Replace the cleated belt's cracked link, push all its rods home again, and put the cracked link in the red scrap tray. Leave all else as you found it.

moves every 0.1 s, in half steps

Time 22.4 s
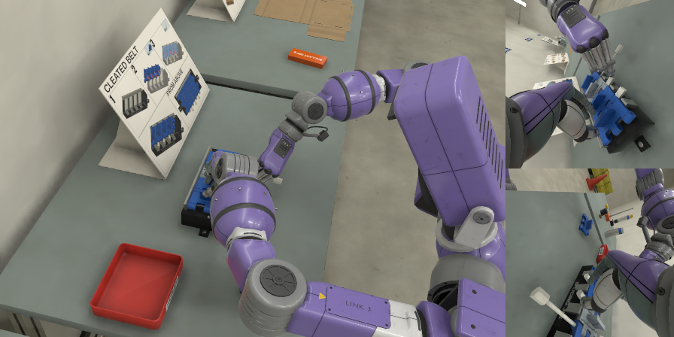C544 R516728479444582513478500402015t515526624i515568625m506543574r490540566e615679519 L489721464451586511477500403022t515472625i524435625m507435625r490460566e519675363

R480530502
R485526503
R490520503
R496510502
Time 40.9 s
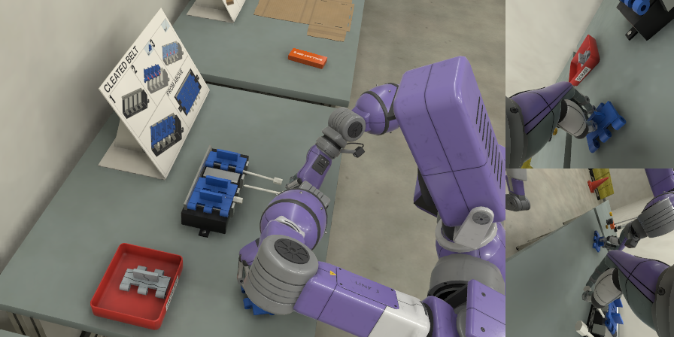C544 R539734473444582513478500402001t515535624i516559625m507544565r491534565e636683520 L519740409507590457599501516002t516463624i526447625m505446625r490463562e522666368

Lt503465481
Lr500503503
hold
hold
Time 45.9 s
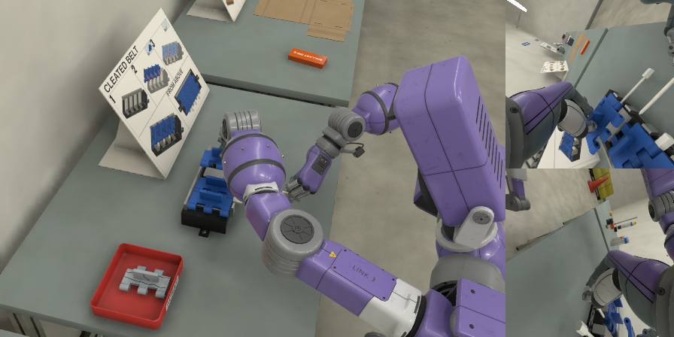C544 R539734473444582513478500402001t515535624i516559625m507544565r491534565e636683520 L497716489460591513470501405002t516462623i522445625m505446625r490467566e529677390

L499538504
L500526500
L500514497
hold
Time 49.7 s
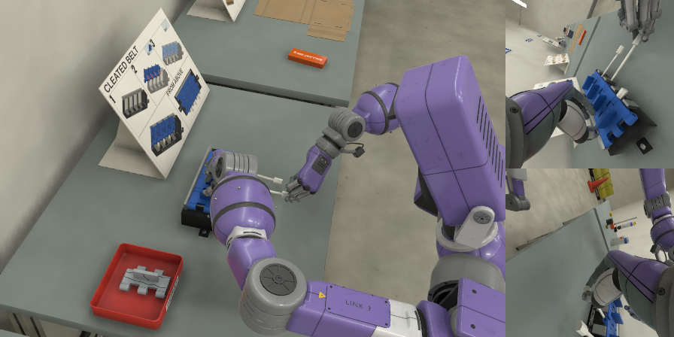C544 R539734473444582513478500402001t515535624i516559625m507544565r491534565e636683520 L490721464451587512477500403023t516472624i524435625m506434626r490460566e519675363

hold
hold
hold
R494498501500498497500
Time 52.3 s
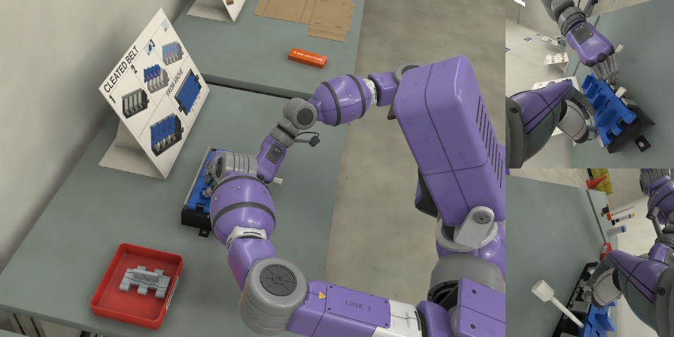C544 R512733479446583511479500402001t515535624i516559625m507544565r491534565e611680518 L489721464451587511477499403023t516472624i524435625m506434626r490460566e519675363

R490500503
hold
hold
hold
Rt502519493i504480492r500499501
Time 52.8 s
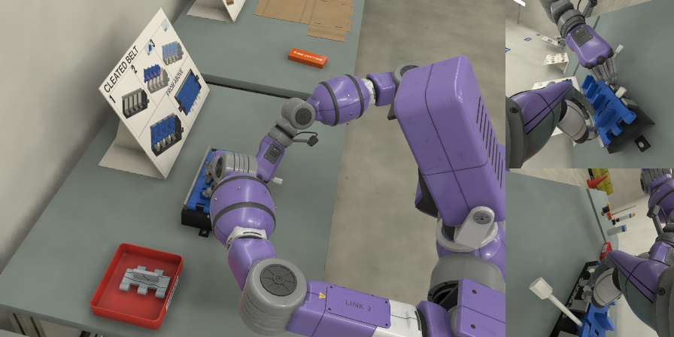C544 R512733479445583512479500402001t515535624i516559625m507544565r491534565e610680518 L489721464451587511477499403023t516472624i524435625m506434626r490460566e519675363

R500500500500500503500t499500500i500499500r500500499
R500500500501500506500t500499500i499501500r500500499
R500500500501500506500t500499500i498501500r500501500
R502500501501500506500t500499499i499501499
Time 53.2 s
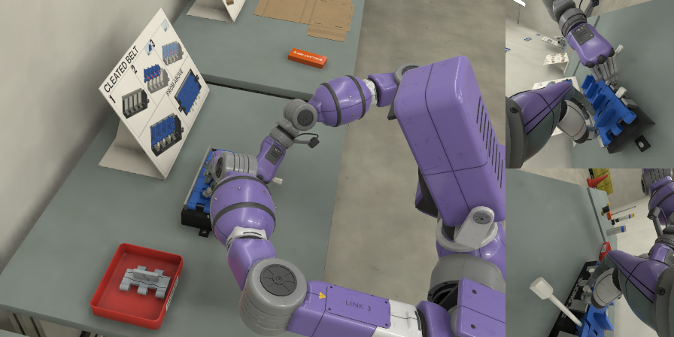C544 R512733479443581512479500402004t516533624i516561626m507544565r491534565e611680518 L489721464451587511477499403023t516472624i524435625m506434626r490460566e519675363

R502500501502500504500t499498500i499502500
R503492500t499492500i499507499m500500502r500502500
R507482498t499490501i500508500m500500504r499504500
R512464497499500494500i500509499r499504500
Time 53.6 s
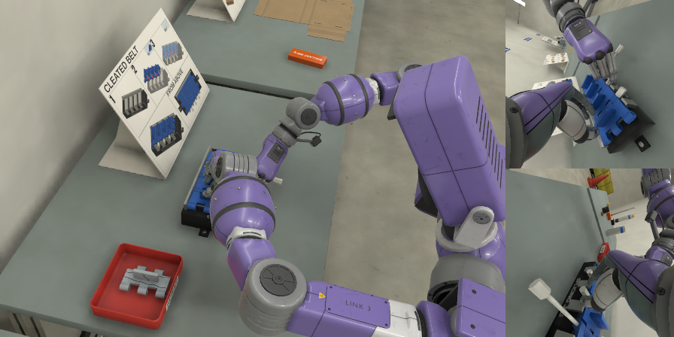C544 R513731479442580513479500402015t515526624i515568625m507543568r490537565e612680519 L489721464451587511477499403023t516472624i524435625m506434626r490460566e519675363

R523454500497500490500t500498500i500502500r499503501
R548466510t500501500i500499500m500500505r500502501
R573488524i500497501m500500505
R581500533500502500500r500501500
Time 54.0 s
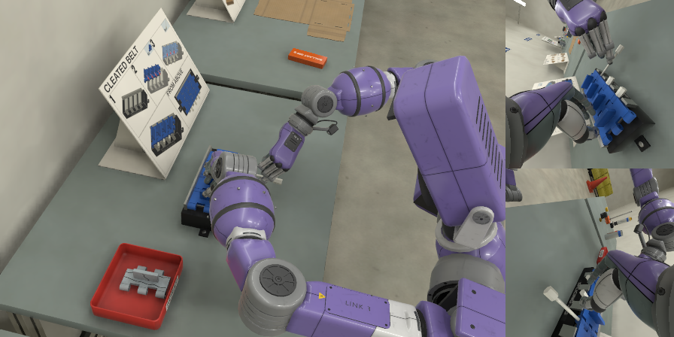C544 R525725483445582512479500402016t515525624i515569625m507543573r490540566e622678520 L489721464451587511477500403023t516472624i524435625m506434626r490460566e519675363

R575508531500502500500
R556518523
R533530513500500500500
R514540508
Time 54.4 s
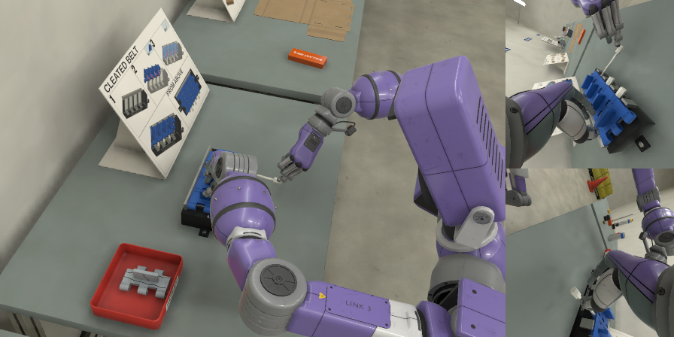C544 R535730487444582513478500403015t515525624i515568626m507543574r490540566e636682520 L489721464451587511477500403023t516472624i524435625m506434626r490460566e519675363

R503542502500500500500
R497534500
R498524499
R500512500
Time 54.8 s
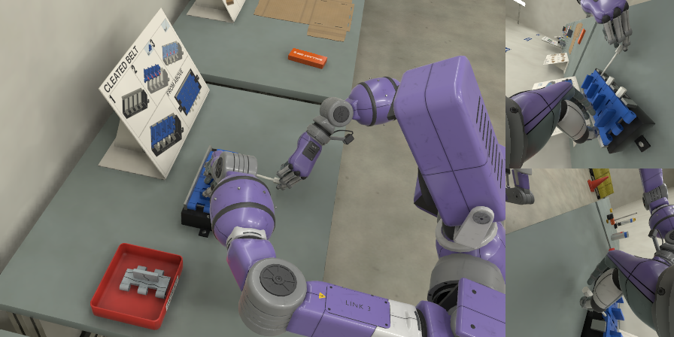C544 R535736487444582513478500403015t515525624i515568626m507543574r490540566e636683520 L489721464451587511477499403023t516472624i524435625m506434626r490460566e519675363

hold
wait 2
Rt500505500i500493500
Rt500511500i501489500
Rt500505500i500497499
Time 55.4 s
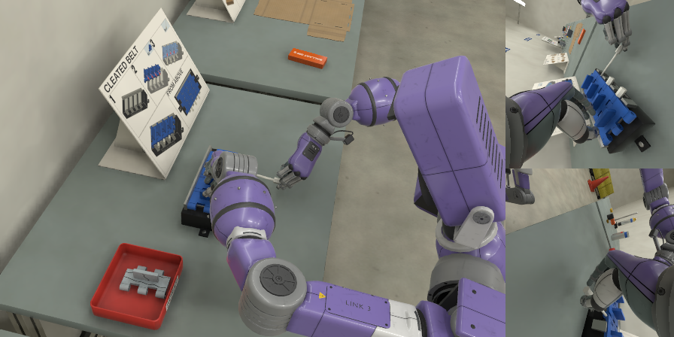C544 R535736487444582513478500403009t515529624i515563626m507544574r490540566e636683520 L489721464451587511477499403023t516472624i524435625m506434626r490460566e519675363

Rt501511497i502488496m500500499r500500499
Rt502521492i504477491m500500497r500500497
Rt503532486i506468485
R500496500t504535483i506466481m500500497r500500497
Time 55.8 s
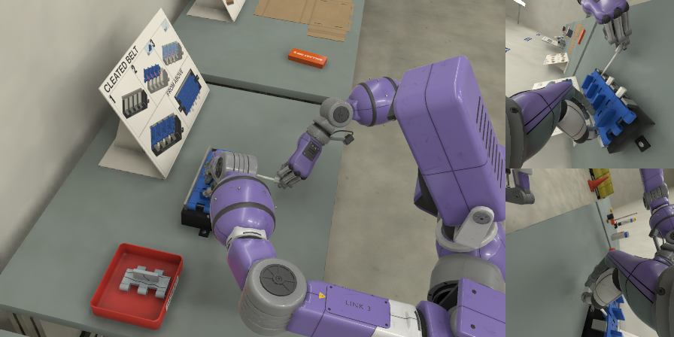C544 R535736487444582513478500403002t516534624i519558625m507544571r490540564e636683520 L489721464451587511477499403023t516472624i524435625m506434626r490460566e519675363

R500490500i504466480m500500497r500500497
R497488500i506467482m500500497
R493488502t505532485i506469484m500500497r500500497
R488490503t505530486i506471485m500500497r500501497
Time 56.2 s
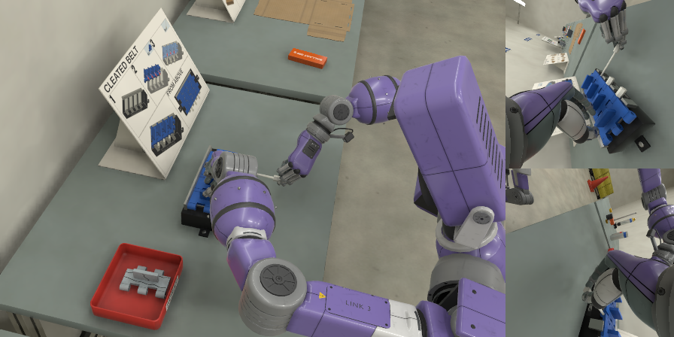C544 R535734487444582513478500403002t515534624i516558625m507544568r490540561e635683520 L489721464451587511477499403023t516472624i524435625m506434626r490460566e519675363

R479494504t504528488i505473487m500500497e482502501 Le502500501
R468498508t504526489i505474488m500500497r500501497
R452500513t501525490i505476489m500500497
R440502514m500501498r500501498
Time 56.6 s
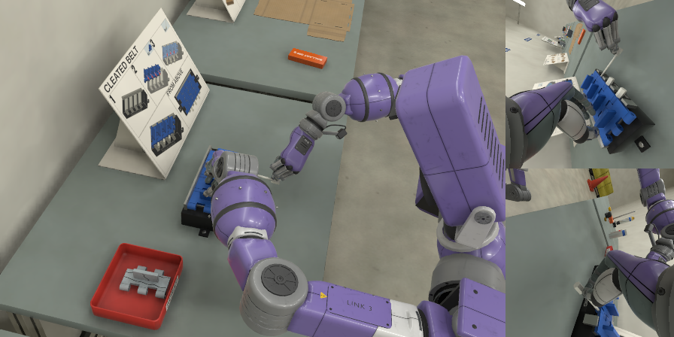C544 R528733489444582513478500402000t518541622i517550623m507544564r490541557e629682520 L490720464451587511477499403023t516472624i524435625m506434626r490460566e519675363

R442502513t499516493i503484492
R452500513t497495503i499506503m499499511r500499509
R463500509t498499501i500503501m499499510
R473502505t498506499i500496499m500500505r500499505
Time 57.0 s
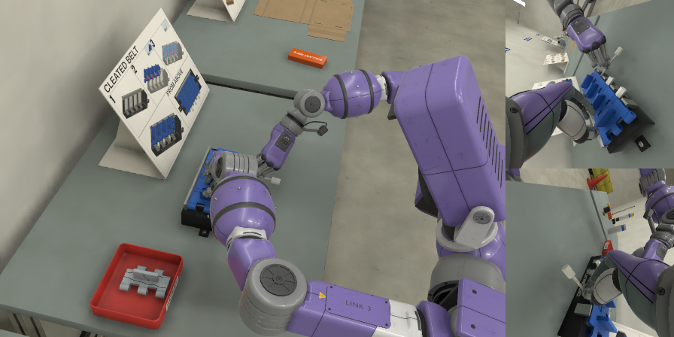C544 R518733491445582512478500402000t516539623i517554624m506543571r490540563e618681520 L489721464451587511477499403023t516472624i524435625m506434626r490460566e519675363

R481500505t499500500i500502500m500501503r500500503
R486500505t500503499i500498499m501500500r500500499
Rt500502499i500498499m500500497r500500497
Ri500496499m500500497r500500497
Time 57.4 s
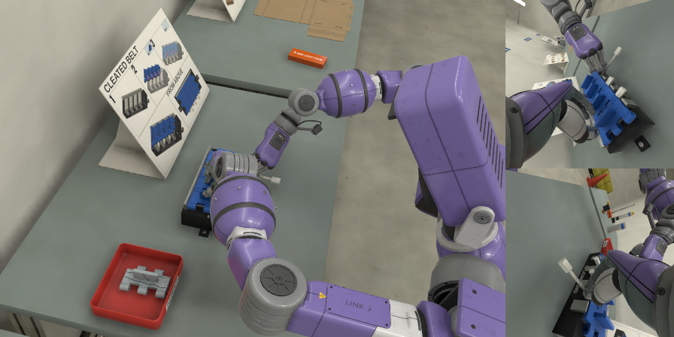C544 R515733492444582513478500402000t516541623i517553624m507544572r490540564e616680519 L489721464451587511477499403023t516472624i524435625m506434626r490460566e519675363

Rm500500497r500500497
Rm500500497r500501498
R503498500t500501500i500499500m500500499r500500499
R507492501t501500500i500501500m500500501r500500501
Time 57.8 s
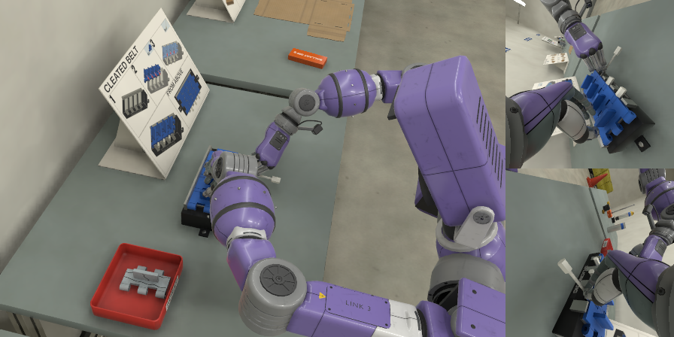C544 R515733492444582513478500403000t515541623i517552624m507544568r490541560e616680519 L489721464451587511477499403023t516472624i524435625m506434626r490460566e519675363

R517480498t500499500
R529468492t500492501i499508501m500500502r500500503
R547470489t500487501i499513501m500500502r500500503
R564486487t500487501m500499503r500500503
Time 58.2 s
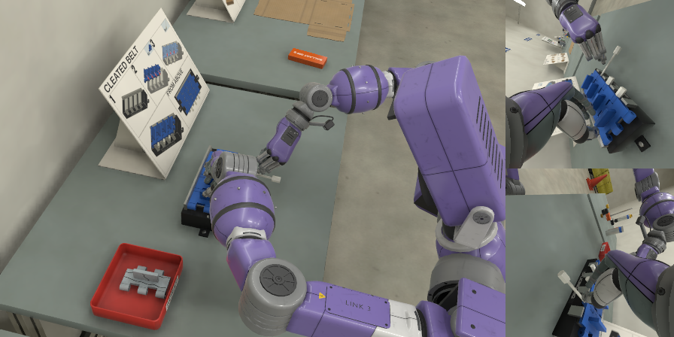C544 R523727490444582513478500403005t515532624i516562625m507544571r490541564e623679520 L489721464451587511477500403023t516472624i524435625m506434626r490460566e519675363

R567502486i499508501m500500502r500500502
R551516490m499500502r500500502
R532526492i499502500
R515536497t500499501m500500501
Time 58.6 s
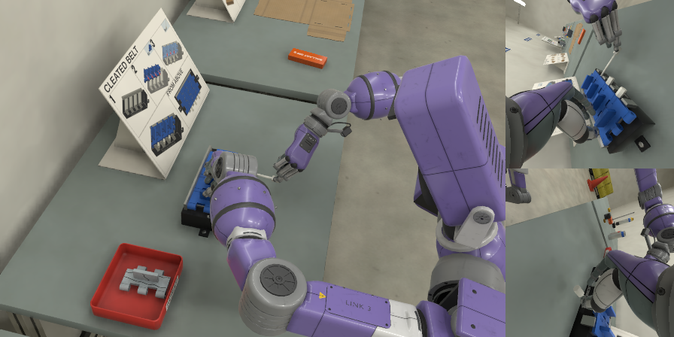C544 R533731488444582513478500403014t515527624i515567625m506544573r490541566e634681520 L489721464451587511477500403023t516472624i524435625m506434626r490460566e519675363

R507536501m500500501
R504528501
R503516500
R501508498
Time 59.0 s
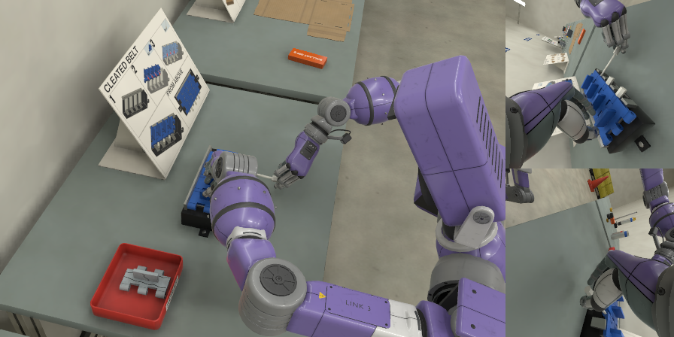C544 R534736488444582513478500403015t515526625i515567625m506544574r490541566e634683520 L489721464451587511477499403023t516472624i524435625m506434626r490460566e519675363

hold
hold
hold
R499496502t500507499i500496500
R498494503t500507500i501490501
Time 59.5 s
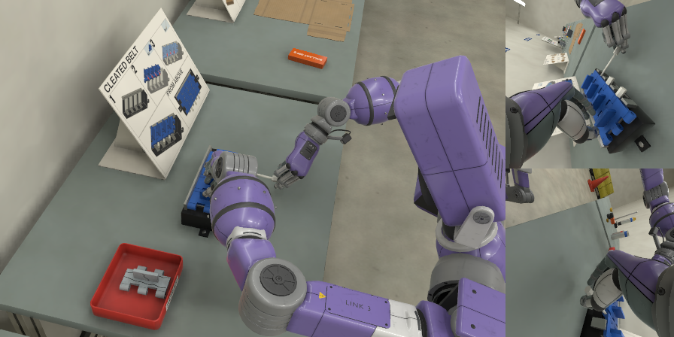C544 R534736488444582513478500403011t515529624i515566625m506544574r490541566e634683520 L489721464451587511477499403023t516472624i524435625m506434626r490460566e519675363

Ri501490501e498506499
R498498499t500504500i501495500 Le501494498
Rt500502499i500496499e501502498
R500500500t501512496i502488495m500500498r500500498
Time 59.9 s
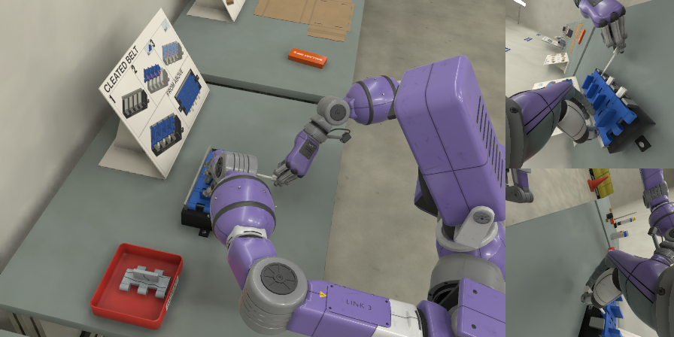C544 R533736488444582513478500403005t515532625i516560626m506544574r490541566e634683520 L489721464451587511477499403023t516472624i524435625m506434626r490460566e519674363

Rt502521492i504479491m500500497r500500497
Rt503524490i505476489m500500497
Rt503526489i504474488m500500497r500500497
Rt502527489i503472487m500500497r500500497
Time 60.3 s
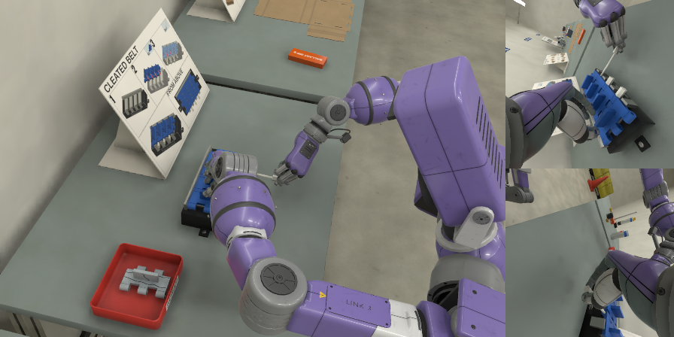C544 R533736488444582513478500403002t515534624i516558625m506544570r490541562e634683520 L489721464451587511477499403023t516472624i524435625m506434626r490460566e519675363

Rt504528488i506472486m500500497
Ri506472487m500500497r500500497
Rt504526490i505474488m500500497
Rt504524491i505476489m500500497r500501497
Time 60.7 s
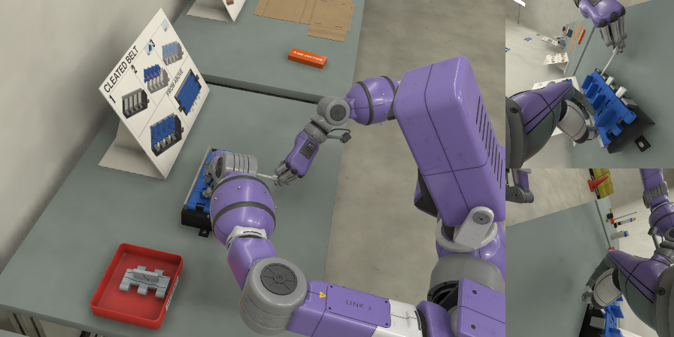C544 R533736488444582513478500403003t515533624i516558625m506544567r490541559e634683520 L489721464451587511477499403023t516472624i524435625m506434626r490460566e519675363

Rt503523491i504477490m500500497r500501497
Rt503522492i504478491m500500497
Rt503521492i504479491r500501498
R500494497t502520493i502479491m500501498
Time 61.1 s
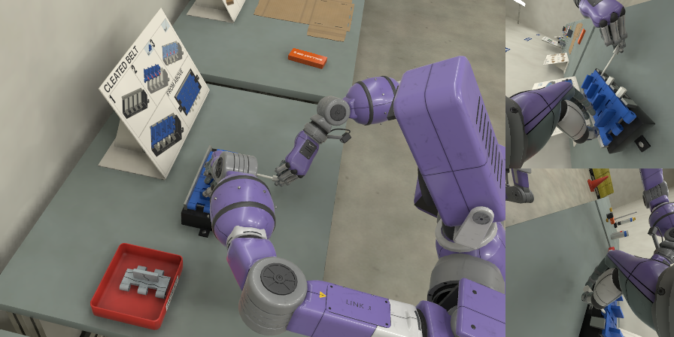C544 R533736488444582513478500403003t515533624i516558626m506544564r490542556e634683520 L489721464451587511477499403023t516472624i524435625m506434626r490460566e519675363

R498490496i503480491r500501499
R492490497i504480492
R488492499
R484496500i498479491
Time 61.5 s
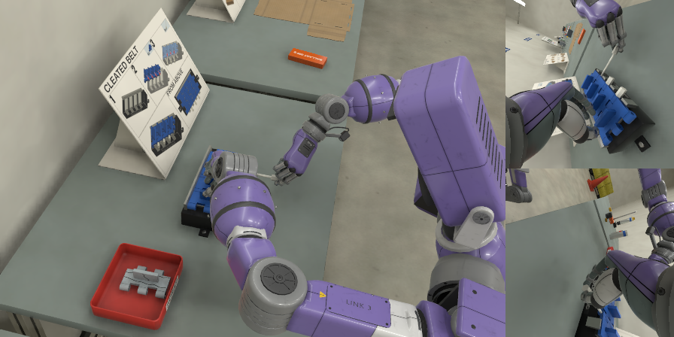C544 R532734488444582513478500403003t517534624i522558626m506545563r490543555e633683520 L489721464451587511477499403023t516472624i524435625m506434626r490460566e519675363

R478498503t501521492i498477489
R467500507
R458500508500498500500
R451500510
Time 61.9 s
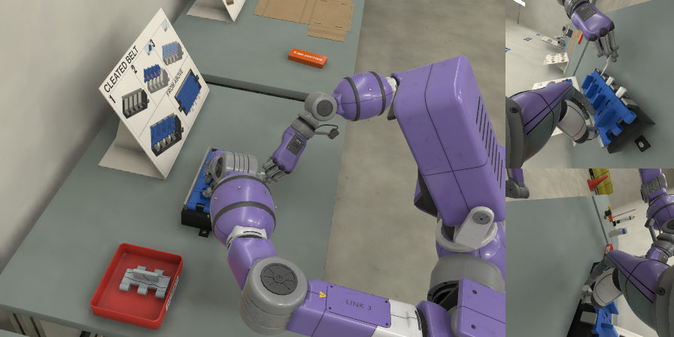C544 R524734489444582512478500402003t517534624i519558626m506545563r490543555e626681520 L489721464451587511477499403023t516472624i524435625m506434626r490460566e519675363

R449500510e451502495
R457500509
R468500508
R479500504t503521492
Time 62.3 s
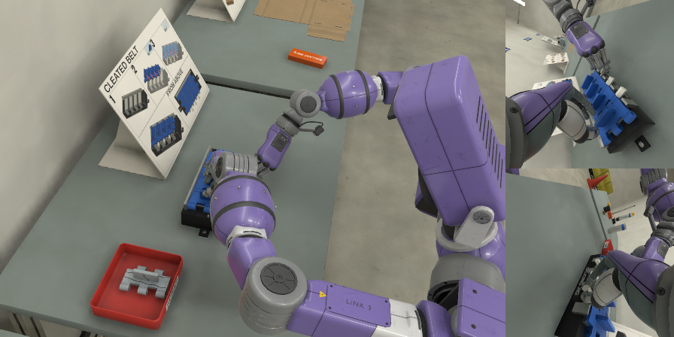C544 R515734491444582512478500402003t517534624i519558626m506545563r490543555e617681520 L489721464451587511477499403023t516472624i524435625m506434626r490460566e519675363

R485500503
hold
R497500500
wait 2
R500500500500500503500t501511497i499487496
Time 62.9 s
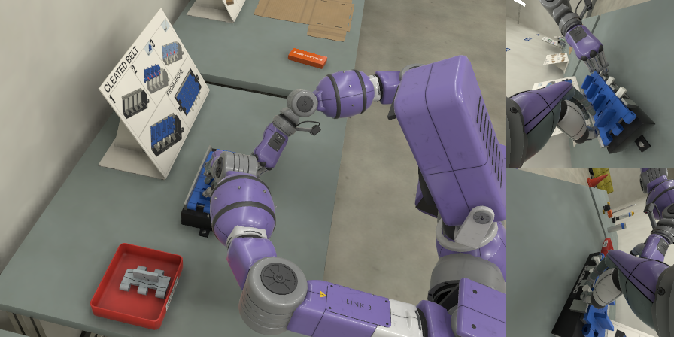C544 R514734492444582512478500402003t517534624i519558626m506545563r490543555e615681519 L489721464451587511477499403023t516472624i524435625m506434626r490460566e519675363

R500500500502500504500t500501500i500499500
R501500498502500504500t500499500i500501500
R502500501501500506500t500499500i501501500
R502500501501500506500t500498499i501502499
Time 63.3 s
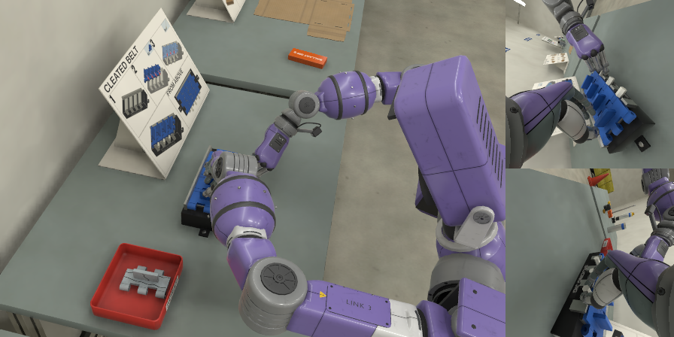C544 R514734492441580513478500402006t518532624i519561626m506545563r490543555e616681520 L489721464451587511477499403023t516472624i524435625m506434626r490460566e519675363

Rt500497500i501502500
R503490500t499490500i499510499m500499504r500499504 L502496497
R508478499t498487500i497510499m500499506r500497506 L503492492
R517460498499500494500t498490500r500497507 L510484485
